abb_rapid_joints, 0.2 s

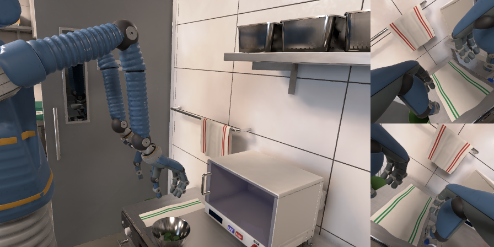R joints 115 -13 0 111 6 33 8, 644 -189 258, -1 0 -100, 100 0 -1, 50, tips 26 37 198, 37 112 199, 7 113 199, -22 114 194. L joints 113 -12 18 104 31 33 -26, 649 27 258, 0 0 -100, -99 13 0, 50, tips 26 -37 198, 37 -113 199, 7 -113 200, -22 -114 194. Torso joints 522. Camera 90 -1157 859, 54 81 -23, 84 -54 4
T_ROB_R: MoveAbsJ [115.1,-12.7,0.3,111.4,5.5,33.3,7.8], vmax, fine, tool0;
T_ROB_R: g_MoveTo 49.6;
T_ROB_R: Set_thumb [26.1,36.9,197.7];
T_ROB_R: Set_index [36.8,112.1,199.4];
T_ROB_R: Set_middle [7.2,112.7,199.1];
T_ROB_R: Set_ring [-21.8,113.8,193.7];
T_ROB_L: MoveAbsJ [112.7,-12.0,18.4,103.7,31.0,33.2,-25.6], vmax, fine, tool0;
T_ROB_L: g_MoveTo 50.2;
T_ROB_L: Set_thumb [26.4,-36.8,198.2];
T_ROB_L: Set_index [36.8,-112.8,199.4];
T_ROB_L: Set_middle [7.0,-113.0,199.6];
T_ROB_L: Set_ring [-21.9,-113.9,193.6];
Set_torso [522.2];

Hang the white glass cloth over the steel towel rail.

T_ROB_R: g_MoveTo 49.9;
T_ROB_R: Set_thumb [26.8,36.3,197.7];
T_ROB_R: Set_index [36.8,112.3,199.5];
T_ROB_R: Set_middle [7.2,113.6,199.5];
T_ROB_L: MoveAbsJ [112.7,-12.0,18.4,103.7,31.0,33.2,-25.7], vmax, fine, tool0;
T_ROB_L: g_MoveTo 50.0;
T_ROB_L: Set_thumb [26.8,-36.4,197.8];
T_ROB_L: Set_index [36.7,-113.0,199.4];
T_ROB_L: Set_middle [7.0,-113.2,199.7];
Set_torso [496.1];
